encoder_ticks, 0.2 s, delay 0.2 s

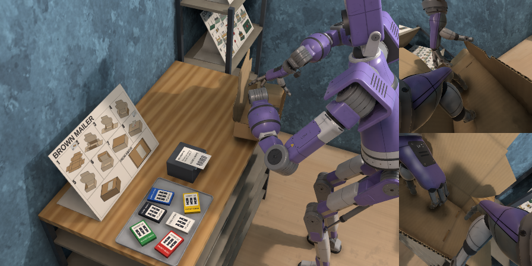R joints 70 59 -67 135 30 -78 66, 413 -152 874, -3 -1 -100, 99 13 -3, 96, tips 20 -32 114, 21 91 125, 0 151 105, -12 91 121. L joints 61 31 -52 111 57 -68 -28, 432 -1 838, 14 1 -99, -13 99 -1, 54, tips 15 -13 124, 21 -82 125, 4 -82 125, -13 -82 122. Torso joints 430. Base. Camera 67 1389 2067, 30 -66 -68, -91 -41 0
2847,2714,1284,3589,2390,1157,2798,96,20,-32,114,21,91,125,0,151,105,-12,91,121,2740,2396,1454,3307,2694,1270,1732,54,15,-13,124,21,-82,125,4,-82,125,-13,-82,122,430,0,0,2048

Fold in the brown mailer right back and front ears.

2850,2707,1285,3571,2395,1163,2790,96,21,-31,113,21,92,125,5,151,104,-12,91,122,2736,2393,1448,3294,2689,1275,1724,52,15,-16,125,22,-85,126,4,-81,125,-13,-82,122,429,0,0,2048
